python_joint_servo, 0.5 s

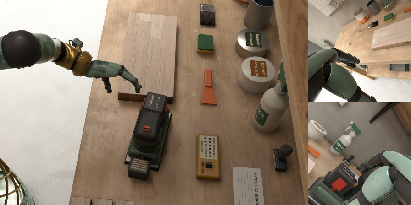R joints 126 42 20 113 -142 -81 140, 453 -379 135, 29 -41 -87, 50 -71 50, 75, tips 13 -11 103, 18 77 108, 4 77 107. L joints 144 -1 73 89 108 74 -95, 378 -60 299, 0 0 -100, -100 0 0, 81, tips 13 10 103, 18 -89 104, 3 -89 105. Torso joints 755. Camera 36 -889 991, 42 41 -81, 75 -66 6
right.servo_j([2.194, 0.732, 0.344, 1.972, -2.482, -1.418, 2.438])
right.gripper.move(0.075)
right.move_thumb(0.013, -0.011, 0.103)
right.move_index(0.018, 0.077, 0.108)
right.move_middle(0.004, 0.077, 0.107)
left.servo_j([2.510, -0.017, 1.281, 1.549, 1.878, 1.293, -1.658])
left.gripper.move(0.081)
left.move_thumb(0.013, 0.010, 0.103)
left.move_index(0.018, -0.089, 0.104)
left.move_middle(0.003, -0.089, 0.105)
torso.move(0.755)

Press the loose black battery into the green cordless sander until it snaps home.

right.servo_j([2.276, 0.696, 0.388, 2.152, -2.382, -1.556, 2.478])
right.gripper.move(0.080)
right.move_index(0.018, 0.089, 0.104)
right.move_middle(0.004, 0.089, 0.105)
left.servo_j([2.502, -0.030, 1.278, 1.530, 1.877, 1.293, -1.665])
